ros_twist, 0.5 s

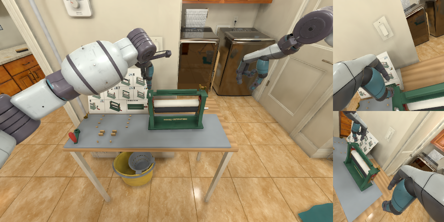R 725 -393 327, 0 0 -100, 92 38 0, 24, tips 21 27 153, 22 89 154, 9 54 92. L 872 40 270, 8 -1 -100, -98 -18 -8, 14, tips 22 -34 153, 23 -82 155, 9 -54 92. Base. Head -4 38. Camera 220 -6 592, 79 -6 -62, -8 -100 0

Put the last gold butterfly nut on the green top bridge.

right_twist: {linear: {x: 0.000, y: 0.000, z: 0.000}, angular: {x: 0.00, y: 0.00, z: 0.00}}
right_gripper: {position: 0.023}
right_thumb: {thumb_x: 0.000, thumb_y: 0.000, thumb_z: 0.000}
right_index: {index_x: 0.000, index_y: 0.000, index_z: 0.000}
right_middle: {middle_x: 0.000, middle_y: 0.000, middle_z: 0.000}
left_twist: {linear: {x: 0.004, y: 0.226, z: -0.087}, angular: {x: -0.01, y: 0.03, z: 0.66}}
left_gripper: {position: 0.014}
left_thumb: {thumb_x: 0.000, thumb_y: 0.000, thumb_z: 0.000}
left_index: {index_x: 0.000, index_y: 0.000, index_z: 0.000}
left_middle: {middle_x: 0.000, middle_y: 0.000, middle_z: 0.000}
cmd_vel: {linear: {x: 0.000, y: 0.000}, angular: {z: 0.000}}
head: {pan: 0.00, tilt: 0.00}
